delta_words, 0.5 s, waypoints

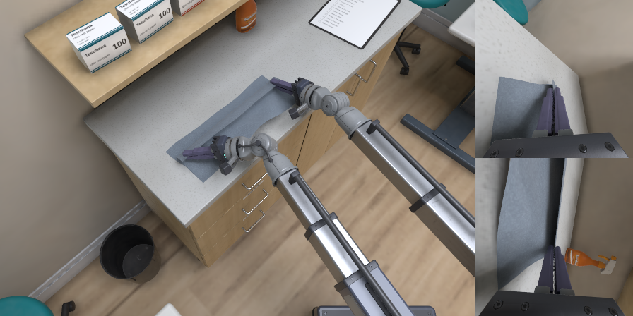R 111 933 758, -64 41 65, -29 -91 29, 2. L -154 934 497, -90 41 12, -35 -87 34, 2. Camera 1865, -1 89 46, 100 1 0

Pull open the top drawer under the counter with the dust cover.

R down 1 tipaway 0 open 16 L right 0 tipaway 0 open 16
